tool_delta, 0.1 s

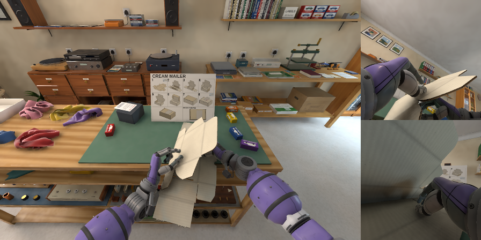R 73 505 425, -70 63 34, -22 -63 74, 4, tips 18 40 123, 21 58 125, 4 58 125, -13 58 121. L -7 428 333, 88 -2 48, 34 73 -59, 1, tips 16 -35 125, 16 -58 125, 6 -44 74, -10 -40 66. Base. Head 0 38. Camera 1370, 0 62 79, 100 0 0

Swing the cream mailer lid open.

R498491507502500500535t490465502i500500500m500500500r500501500 L496482482506497502503t499503500i500500500m500500500r500500500 B500500500 E499500
